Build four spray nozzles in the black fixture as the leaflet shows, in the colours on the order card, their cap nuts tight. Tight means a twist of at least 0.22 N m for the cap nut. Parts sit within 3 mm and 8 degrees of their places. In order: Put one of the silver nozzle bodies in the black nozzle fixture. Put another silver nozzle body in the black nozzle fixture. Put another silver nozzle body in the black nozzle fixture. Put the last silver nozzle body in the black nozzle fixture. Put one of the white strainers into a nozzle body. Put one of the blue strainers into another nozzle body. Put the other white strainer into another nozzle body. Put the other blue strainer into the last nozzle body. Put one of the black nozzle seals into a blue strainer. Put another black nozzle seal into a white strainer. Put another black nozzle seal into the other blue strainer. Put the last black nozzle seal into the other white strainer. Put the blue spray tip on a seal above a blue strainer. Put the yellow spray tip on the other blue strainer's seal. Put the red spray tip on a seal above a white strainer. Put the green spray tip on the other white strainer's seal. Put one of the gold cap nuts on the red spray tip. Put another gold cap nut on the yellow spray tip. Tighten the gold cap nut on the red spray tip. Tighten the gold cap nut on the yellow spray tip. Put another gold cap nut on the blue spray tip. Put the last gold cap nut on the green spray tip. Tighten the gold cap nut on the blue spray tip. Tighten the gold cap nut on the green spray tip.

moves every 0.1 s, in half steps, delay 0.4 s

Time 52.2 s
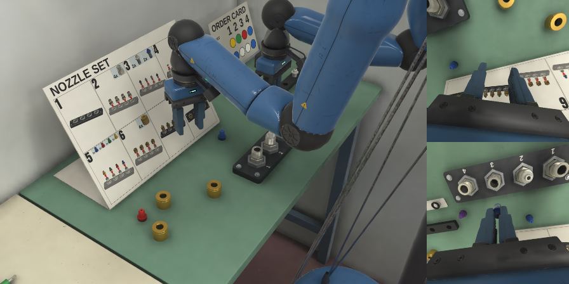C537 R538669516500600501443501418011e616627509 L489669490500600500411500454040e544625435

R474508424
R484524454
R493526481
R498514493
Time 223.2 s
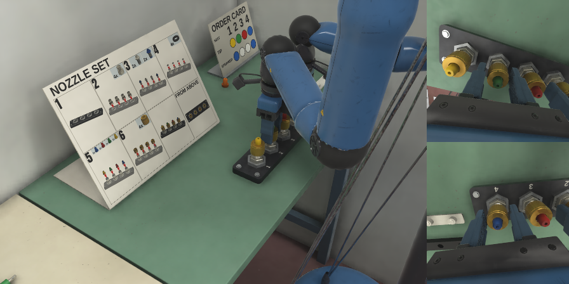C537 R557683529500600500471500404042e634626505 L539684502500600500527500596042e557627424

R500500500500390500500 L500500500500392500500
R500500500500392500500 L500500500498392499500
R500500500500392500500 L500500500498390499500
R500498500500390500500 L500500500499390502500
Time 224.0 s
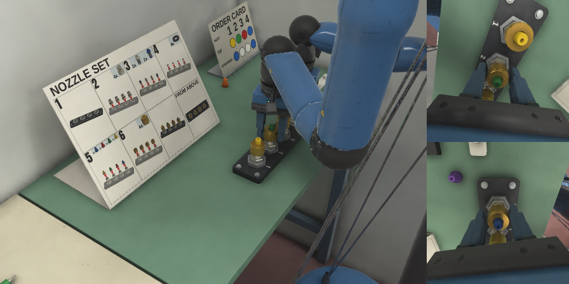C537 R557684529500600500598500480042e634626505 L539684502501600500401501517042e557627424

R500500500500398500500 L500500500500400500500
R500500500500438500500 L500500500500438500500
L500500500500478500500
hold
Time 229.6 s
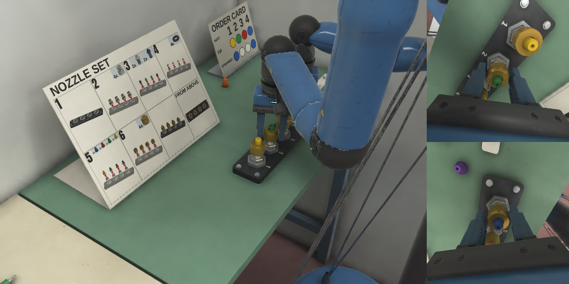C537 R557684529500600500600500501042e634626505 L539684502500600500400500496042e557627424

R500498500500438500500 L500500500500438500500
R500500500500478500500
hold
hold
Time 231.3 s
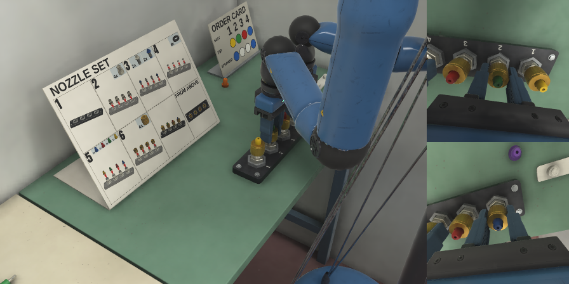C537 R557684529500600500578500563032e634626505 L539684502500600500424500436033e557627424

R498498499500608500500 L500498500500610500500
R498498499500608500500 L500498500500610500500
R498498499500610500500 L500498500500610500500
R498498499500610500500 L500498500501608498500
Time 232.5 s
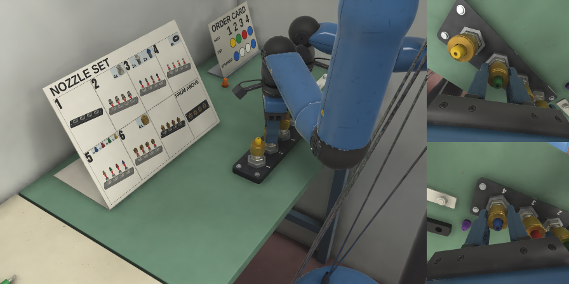C537 R558684529500600500474500403032e633626505 L539684502500600500523500597033e557627424

hold
R497498500502500501500
hold
hold
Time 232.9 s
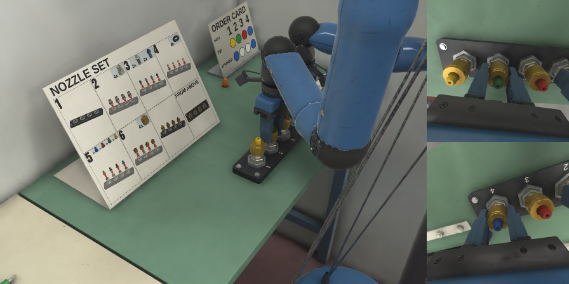C537 R558684529500600499432500427032e633626505 L539684502500600500566500575033e557627424

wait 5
R499498502500498500514 L500498500500500500514
R499498502500498500510 L500498500500500500509
hold
hold
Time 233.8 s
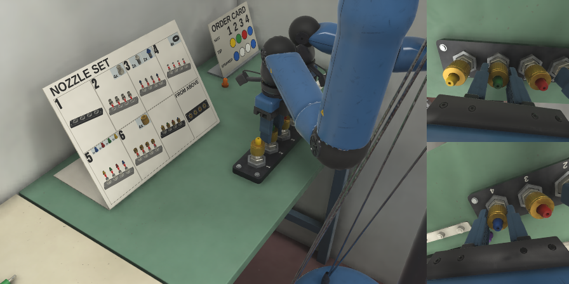C537 R558684529500600500431500427032e634626505 L539684502500600500566500575033e557627424

hold
hold
R501500498502476501500 L500500500500476500500
R501500498500432500500 L500500500500430500500
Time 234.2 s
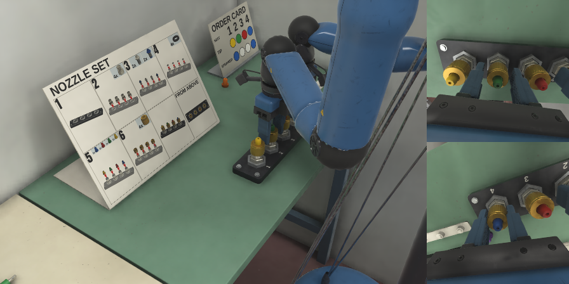C537 R557684529500600500432500427043e633626505 L539684502500600500566500575045e557627424

R501500498500400500500 L500498500500400500500
R500500500500392500500 L500498500500392500500
R500500500500392500500 L500500500500392500500
R500500500500390500500 L501500498500392500500
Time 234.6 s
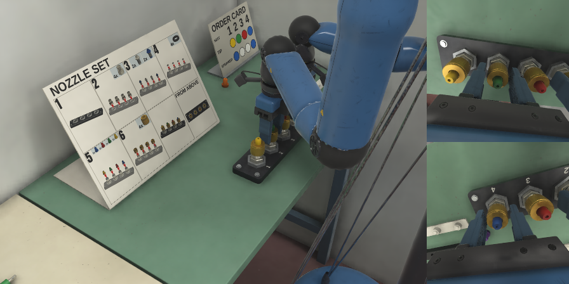C537 R557684529500600500452500412042e634626505 L539684502500600500546500589042e557627424

R500500500500390500500 L501500498500390500500
R500500500500392500500 L500500500500390500500
R500498500500392500500 L500500500500392500500
R500498500500390500500 L500498500500392500500
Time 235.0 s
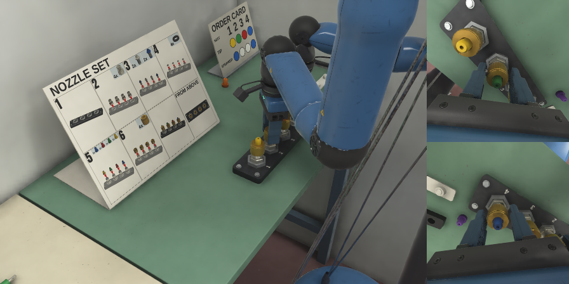C537 R557684529500600500532500405042e634626505 L539684502500600500465500594042e557627424

R500500500500390500500 L500498500498392499500
R500500500500392500500 L500500500498390499500
R500500500500392500500 L500500500500390500500
R500500500500390500500 L500500500500390500500
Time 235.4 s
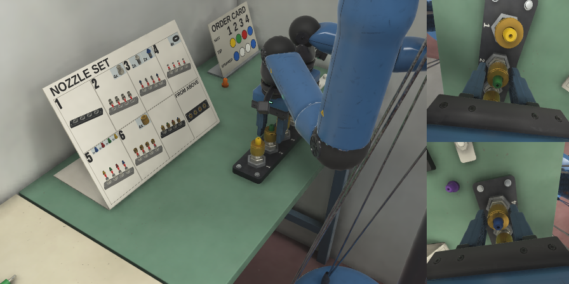C537 R557684529500600500592500461042e634626505 L539684502500600500407500537042e557627424

R500500500500390500500 L500500500500392500500
R500498500500390500500 L500500500500392500500
R500498500500416500500 L500498500500416500500
R500500500500462500500 L500498500500460500500
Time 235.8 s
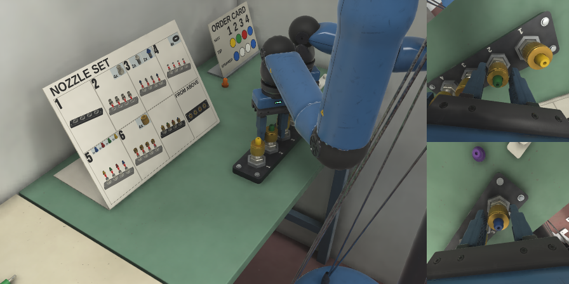C537 R557684529500600500591500542042e633626505 L539684502500600500410500456042e557627424

hold
hold
R500498500499500502500
hold
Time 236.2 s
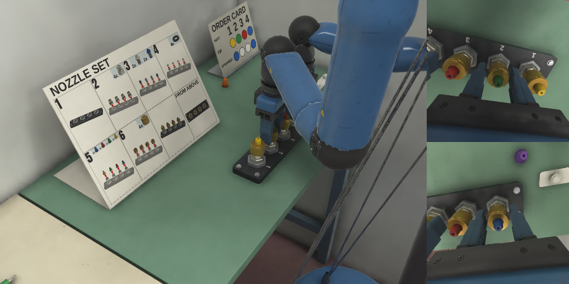C537 R557684529500600500552500585042e633626505 L539684502500600500450500413042e557627424

R501500498500500500500
R501500498501500498480 L501500498500500500480
R500500500
L500500500
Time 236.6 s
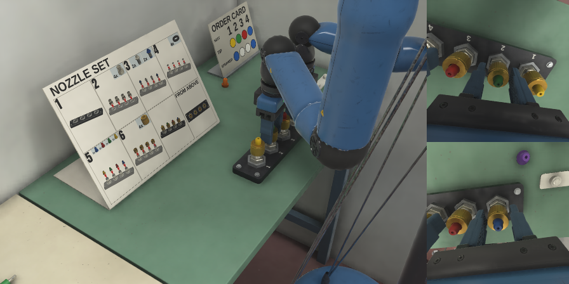C537 R557684529500600500552501586042e634626505 L539684502500600500450500413042e557627424

hold
hold
hold
R500500500499522502500 L500500500500522500500
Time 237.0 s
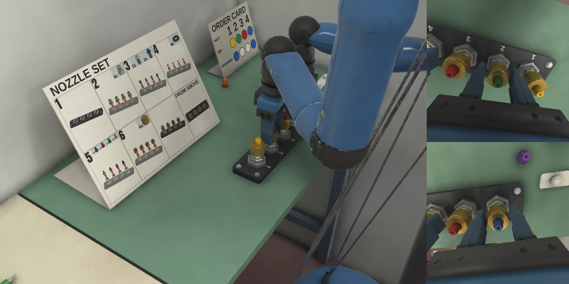C537 R557684529500600500552500586034e633626505 L539684502500600500450500413033e557627424

R500500500500562500500 L500500500500562500500
R500500500500588500500 L500500500500588500500
R500500500500596500500 L500500500500596500500
R498500499500598500500 L500500500500598500500
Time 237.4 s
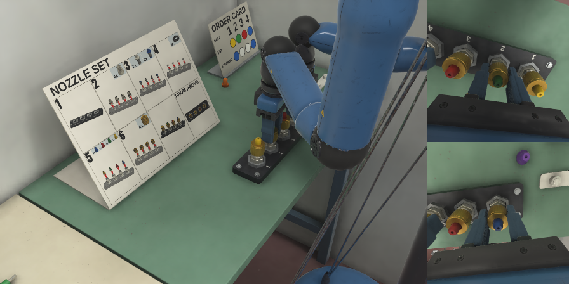C537 R557684529500600500557500582033e633626505 L539684502500600500445500417033e557627424

R498500499500598500500 L500500500500598500500
R498500499500596500500 L500500500500596500500
R498500499500596500500 L500500500500598500500
R498500499500598500500 L500500500500598500500
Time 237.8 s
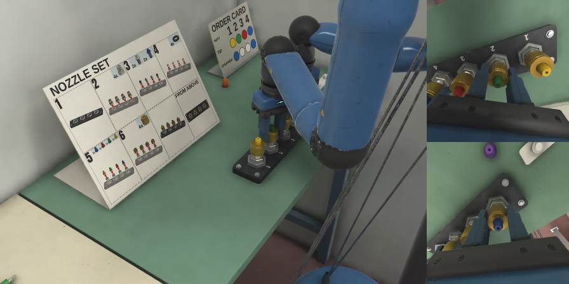C537 R557684529500600500597500525033e633626505 L539684502500600500404500473033e557627424

R498500499500598500500 L500500500501596498500
R498500499500596500500 L500500500501598498500
R498500499500596500500 L500500500500598500500
R498500499500598500500 L500500500500598500500
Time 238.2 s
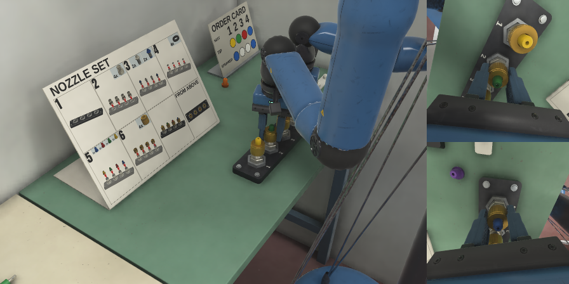C537 R558684529500600500588500453033e633626505 L539684502500600500411500546033e557627424

R497500500500598500500 L500500500500598500500
R497500500500592500500 L500500500500592500500
R497500500502584501500 L500500500501584498500
R497500500500574503500 L500500500501574498500
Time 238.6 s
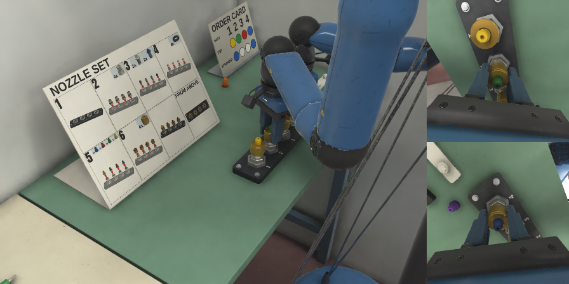C537 R558684529500600500533500405033e634626505 L539684502500600500466500594033e557627424

R500500500499564502500 L500500500500564500500
R501500498500554500500 L500500500500554500500
R501500498500544500500 L501500498500546500500
R501500498500536500500 L501500498500536500500
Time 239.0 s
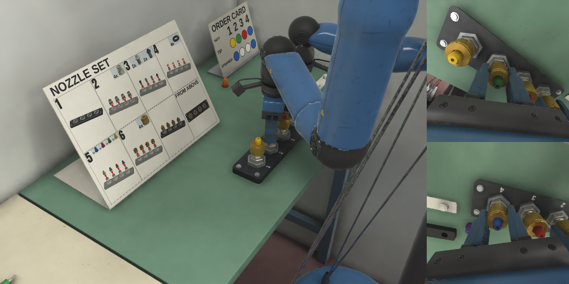C537 R557684529500600500469500405033e634626505 L539684502501600500528500596033e557627424

R501500498500532500500 L500500500500528500500
R500500500498522499500 L500500500500518500500
R500500500498510499500 L500500500500508500500
hold
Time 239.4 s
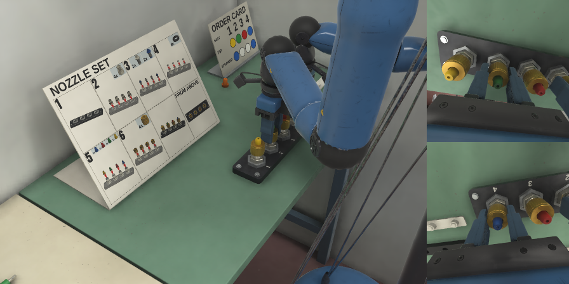C537 R557684529500600500440500420033e634626505 L539684502500600499560500580033e557627424

hold
hold
hold
hold
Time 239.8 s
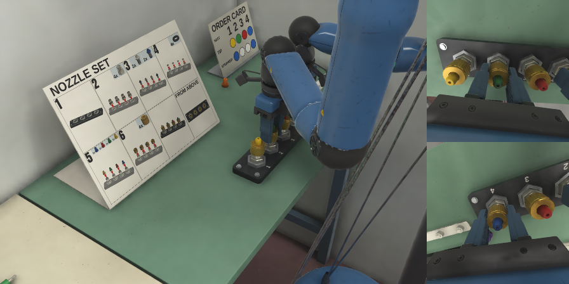C537 R557684529500600500433500426033e633626505 L539684502500600500566500576032e557627424

L500502500
hold
hold
R500500500500502500514
R500500500500502500509
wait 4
R500500500500478500500
R500500500500440500500
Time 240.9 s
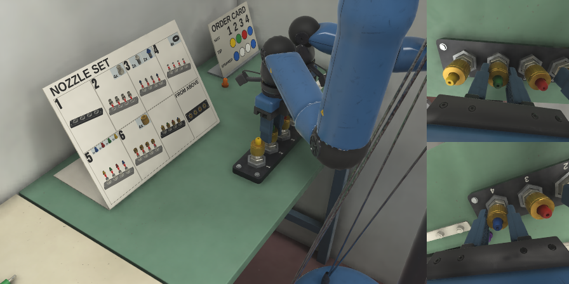C537 R558684529500600500432500426046e633626505 L539684502500600500566500575032e557627424

R499498502500416500500
R499498502500410500500
R500500500499430502500
R500500500500466500500
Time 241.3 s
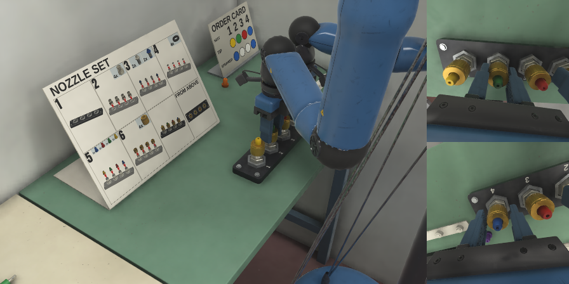C537 R558684529500600500443500418042e633626505 L539684502500600500566500575032e557627424

hold
R500500500500500500500
hold
R500500500500500500480
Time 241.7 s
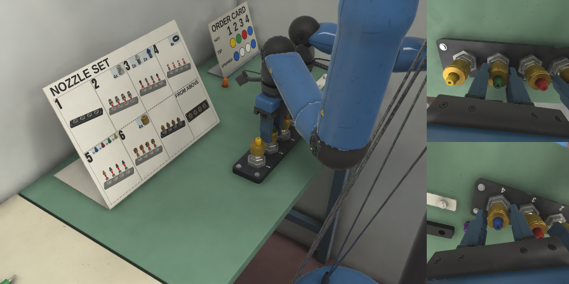C537 R558684529500600500495500400042e634626505 L539684502500600500566500575032e557627424

hold
hold
hold
hold
hold
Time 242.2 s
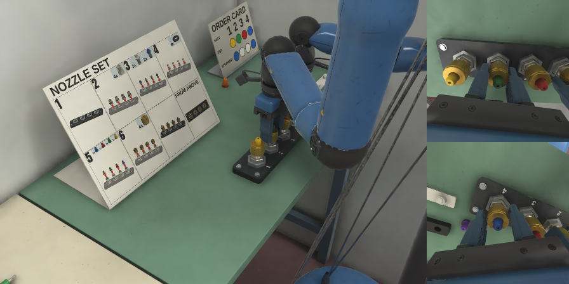C537 R557684529500600500497500400042e634626505 L539684502500600500566500575032e557627424

R500500500500504500500
R500500500500512500500
R500500500500520500500
R500500500500524500500
R500500500500520500500
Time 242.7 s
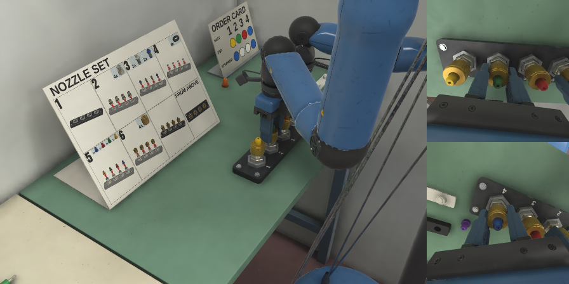C537 R557684529500600500496500400033e634626505 L539684502500600500566500575032e557627424

R500500500500512500500
hold
hold
R500500500500510500500
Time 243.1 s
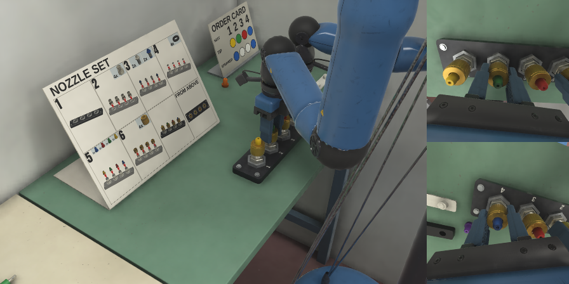C537 R557684529500600500483500401033e634626505 L539684502500600500566500575032e557627424

R500500500500518500500
R500500500500522500500
R500500500500522500500
R500500500500514500500
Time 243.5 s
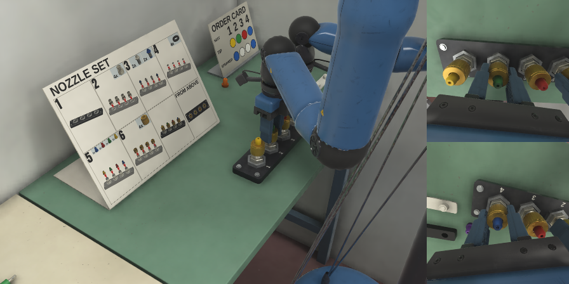C537 R557684529500600500479500402033e633626505 L539684502500600500566500575032e557627424

hold
hold
R500500500500510500500
R500500500500518500500
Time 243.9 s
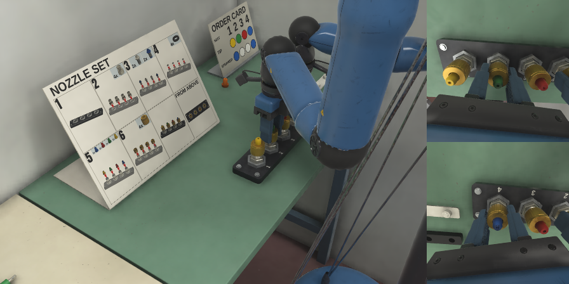C537 R557684529500600500467500406033e634626505 L539684502500600500566500575032e557627424

R500500500500520500500
R500500500500520500500
R500500500500514500500
hold
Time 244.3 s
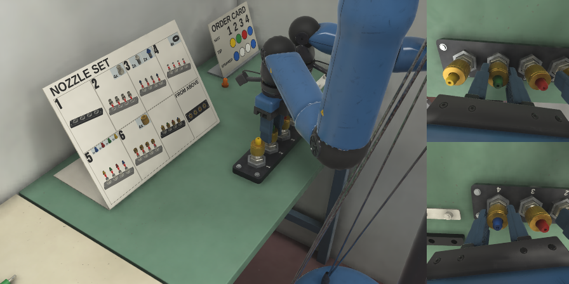C537 R557684529500600500460500408033e634626505 L539684502500600500566500575032e557627424

hold
R500500500500500500514
R500500500500500500510
hold
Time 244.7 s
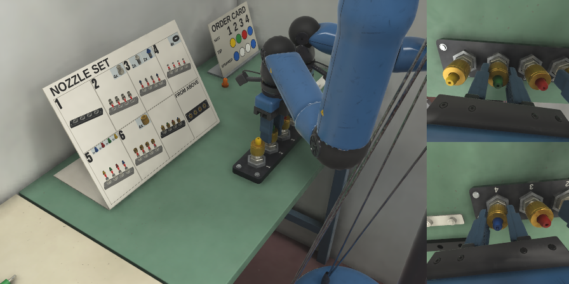C537 R557684529500600500452500413032e634626505 L539684502500600500566500575032e557627424

hold
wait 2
R500498500500496500500
R500498500500474500500
R500500500500450500500
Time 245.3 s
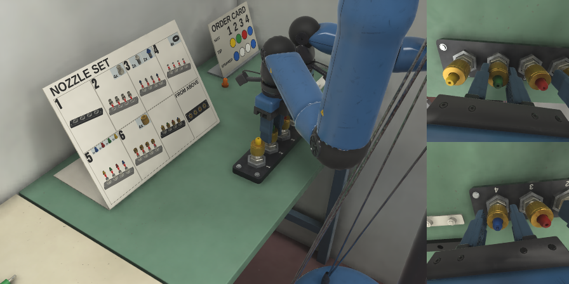C537 R557684529500600500452500413042e634626505 L539684502500600500566500575032e557627424

R500500500500440500500
R500500500500444500500
R499500502500466500500
R499500502500488500500
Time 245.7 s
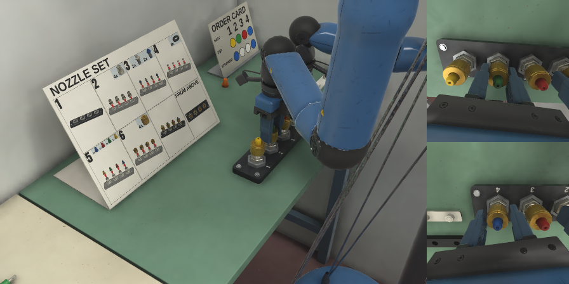C537 R557684529500600500470500405042e634626505 L539684502500600500566500575032e557627424

hold
hold
R500500500500500500480
hold
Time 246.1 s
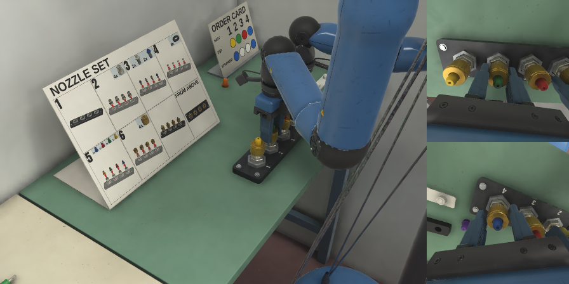C537 R557684529500600500497500400042e634626505 L539684502500600500566500575032e557627424

hold
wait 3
R500500500500514500500
R500500500500536500500
R500500500500546500500
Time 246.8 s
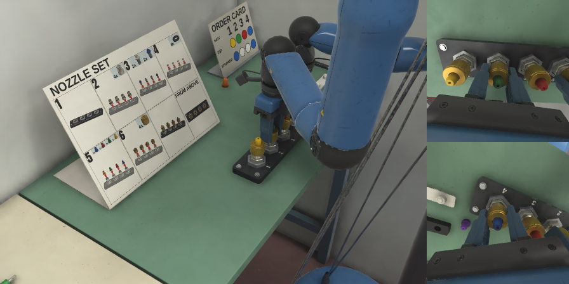C537 R557684529500600500497500400033e634626505 L539684502500600500566500575032e557627424

R500500500500546500500
R501500498500538500500
R500500500500528500500
R500500500500518500500
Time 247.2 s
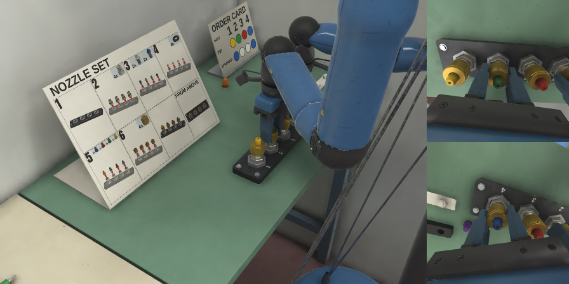C537 R557684529500600500481500402034e633626505 L539684502500600500566500575032e557627424

R500500500500510500500
hold
hold
R500500500500500500514
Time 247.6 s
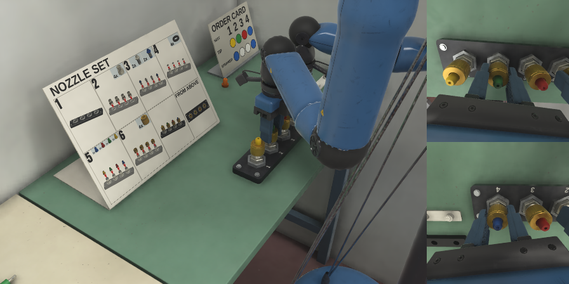C537 R557684529500600500457500410033e634626505 L539684502500600500566500575032e557627424

R500500500500500500509
hold
hold
R500500500500496500500
R500500500500476500500
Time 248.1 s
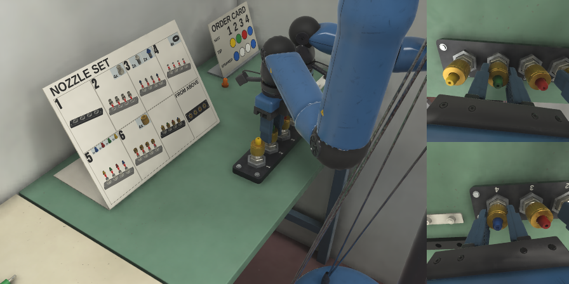C537 R557684529500600500454500411033e634626505 L539684502500600500566500575032e557627424

R500498500500454500500
R500498500500444500500
R500500500500446500500
R500500500500468500500
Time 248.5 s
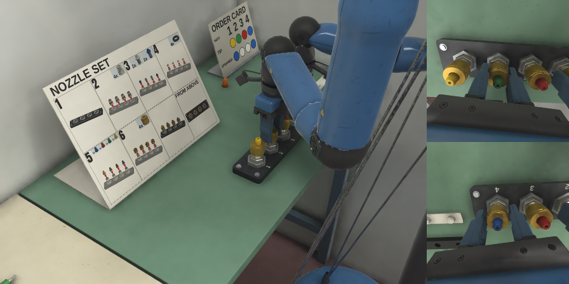C537 R557684529500600500462500408042e634626505 L539684502500600500566500575032e557627424

R499500502500490500500
hold
R500500500
R500500500500500500480
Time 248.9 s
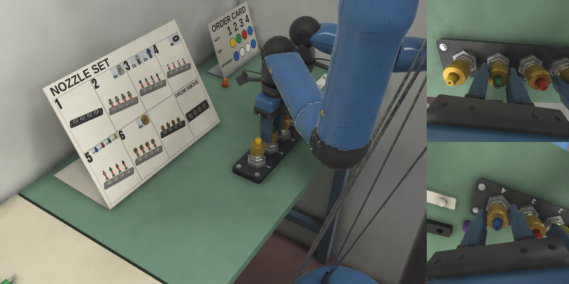C537 R557684529500600500496500400042e634626505 L539684502500600500566500575032e557627424

hold
hold
hold
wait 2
R500500500500504500500
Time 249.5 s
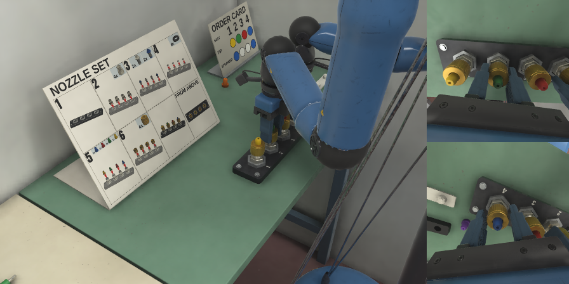C537 R557684529500600500497500400038e634626505 L539684502500600500566500575032e557627424

R500500500500524500500
R500500500500544500500
R500500500500548500500
R500500500500542500500
R500500500500534500500
